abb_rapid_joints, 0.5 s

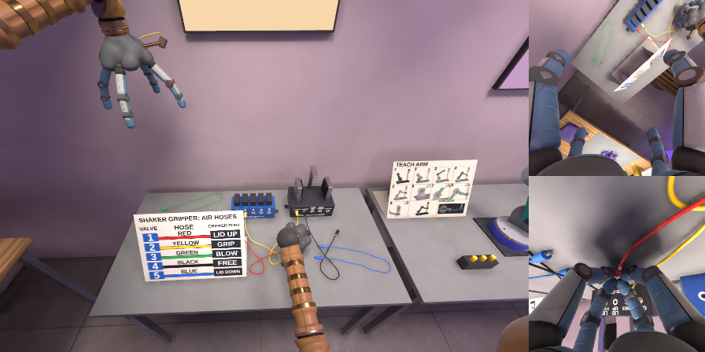R joints 80 -10 -88 98 -32 -69 -5, 662 -184 32, 50 -30 -82, 86 31 41, 8, tips 0 -16 178, 16 5 178, 0 11 175, -10 -1 176. L joints 46 106 -78 76 -77 105 -56, 765 337 657, 0 0 -100, 0 -100 0, 195, tips 0 110 179, 110 0 179, 0 -110 179, -110 0 179. Torso joints 516. Base. Camera 120 0 965, 72 -3 -70, -4 -100 0
T_ROB_R: MoveAbsJ [80.0,-10.5,-87.7,97.7,-32.4,-69.0,-5.1], vmax, fine, tool0;
T_ROB_R: g_MoveTo 7.6;
T_ROB_R: Set_thumb [0.0,-16.3,178.1];
T_ROB_R: Set_index [15.7,5.3,178.0];
T_ROB_R: Set_middle [0.4,10.9,175.2];
T_ROB_R: Set_ring [-10.0,-1.5,175.7];
T_ROB_L: MoveAbsJ [45.9,106.3,-78.1,76.0,-76.6,105.0,-56.4], vmax, fine, tool0;
T_ROB_L: g_MoveTo 195.4;
T_ROB_L: Set_thumb [0.0,109.8,178.8];
T_ROB_L: Set_index [109.8,0.0,178.8];
T_ROB_L: Set_middle [0.0,-109.8,178.8];
T_ROB_L: Set_ring [-109.8,0.0,178.8];
Set_torso [516.1];
Set_base [0.0,0.0,0.0];

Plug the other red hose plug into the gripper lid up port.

T_ROB_R: MoveAbsJ [70.6,-9.6,-77.4,99.9,-27.1,-66.8,-13.2], vmax, fine, tool0;
T_ROB_R: g_MoveTo 0.0;
T_ROB_R: Set_thumb [0.0,-10.3,175.1];
T_ROB_R: Set_index [6.5,0.4,173.0];
T_ROB_R: Set_middle [0.4,5.9,172.6];
T_ROB_R: Set_ring [-4.9,0.5,172.7];
